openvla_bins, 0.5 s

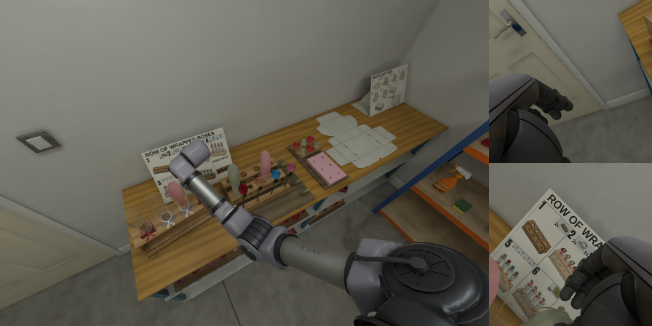R -226 31 789, 1 61 79, -62 -62 49, 24, tips 15 27 124, 22 66 125, 5 66 125, -11 41 63, -27 38 58. L -475 528 464, 0 62 79, 74 53 -41, 96, tips 15 12 123, 26 -105 124, 5 -106 125, -16 -106 122, -40 -102 103. Base. Head -48 52. Camera 944, 0 -61 -79

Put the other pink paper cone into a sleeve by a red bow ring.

128 124 122 128 128 128 60 128 128 128 128 128 128 128 128 128 128 128 129 128 128 129 128 128 128 128 128 128 255 128 128 128 128 128 128 128 128 128 128 128 128 128 128 128 128 128 128 128 128
